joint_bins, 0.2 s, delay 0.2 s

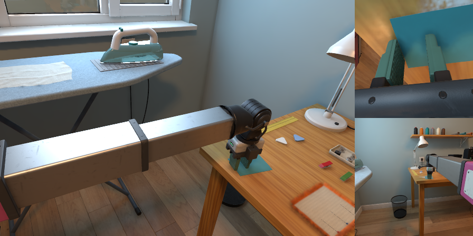R joints -39 92 226 208 0 -91 99, 699 615 767, 0 1 -100, 86 51 1, 30. Camera 576 1 1288, -12 83 -54, 97 21 9

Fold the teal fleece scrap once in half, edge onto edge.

128 127 128 128 128 129 128 83
